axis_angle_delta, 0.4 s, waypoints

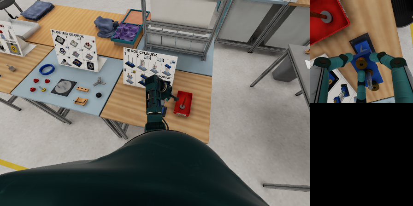R 546 56 959, 0 0 -100, -54 84 0, 42, tips 0 -30 152, 25 15 153, -25 15 152. Base. Camera 95 14 1720, 48 11 -87, 21 -98 0

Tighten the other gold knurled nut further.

position: 0.0 0.0 -0.2; rotation: 0.04 -0.20 0.98 0.5; gripper: 3.6; thumb: 0.0 0.5 0.0; index: -0.5 -0.3 0.0; middle: 0.4 -0.2 0.0
base: 0.0 0.0 0.0
